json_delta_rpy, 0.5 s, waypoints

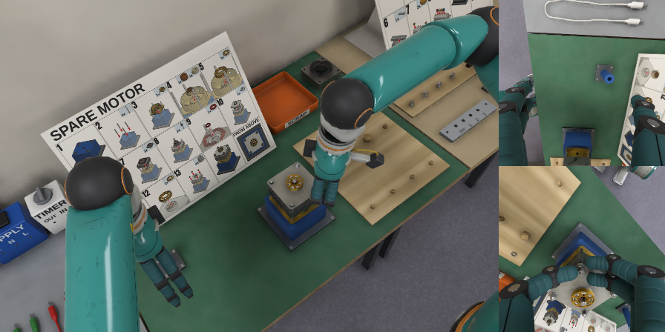R 479 -72 126, 9 5 -99, -50 86 0, 9, tips 0 -13 129, 12 12 130, -12 13 131. L 596 225 172, 0 0 -100, 97 -25 0, 126, tips 0 76 146, 12 -74 147, -12 -74 147. Base. Camera 277 262 778, 44 -36 -82, -75 -65 -11

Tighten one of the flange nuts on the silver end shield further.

{"right": {"position": {"x": 0.8, "y": -2.0, "z": 0.1}, "rotation": {"roll": -0.9, "pitch": -0.3, "yaw": 9.8}, "grip": 0.06, "thumb": {"thumb_x": 0.0, "thumb_y": 1.0, "thumb_z": 0.0}, "index": {"index_x": 0.0, "index_y": -0.5, "index_z": 0.0}, "middle": {"middle_x": 0.0, "middle_y": -0.4, "middle_z": -0.5}}, "left": {"position": {"x": -0.2, "y": 0.0, "z": -0.2}, "thumb": {"thumb_x": 0.0, "thumb_y": -0.1, "thumb_z": 0.0}, "index": {"index_x": 0.0, "index_y": 0.1, "index_z": 0.1}, "middle": {"middle_x": 0.0, "middle_y": 0.1, "middle_z": 0.1}}}
